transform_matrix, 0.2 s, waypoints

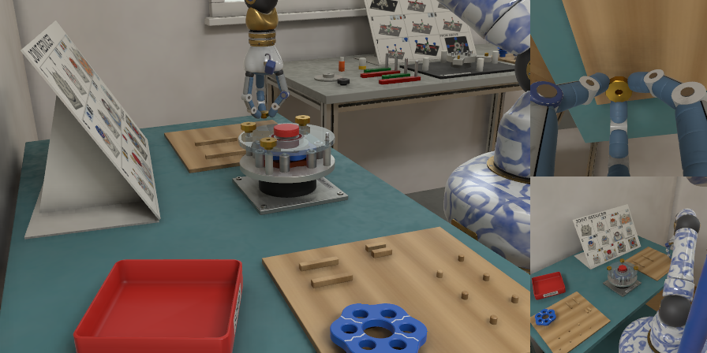R 352 -520 42, 1 -1 -100, 78 -63 1, 20, tips 0 -18 146, 16 9 146, -15 9 146. Base. Camera 758 666 361, -30 -88 -36, -94 33 -3
matrix: 0.631 0.776 0.005 0.352 0.776 -0.631 -0.006 -0.520 -0.001 0.008 -1.000 0.042; gripper: 0.020; thumb: 0.000 -0.018 0.146; index: 0.016 0.009 0.146; middle: -0.015 0.009 0.146
base: 0.000 0.000 0.000

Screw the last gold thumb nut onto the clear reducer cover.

matrix: 0.522 0.853 0.006 0.354 0.853 -0.522 -0.005 -0.507 -0.001 0.008 -1.000 0.051; gripper: 0.005; thumb: 0.000 -0.009 0.142; index: 0.004 0.003 0.140; middle: -0.004 0.002 0.140
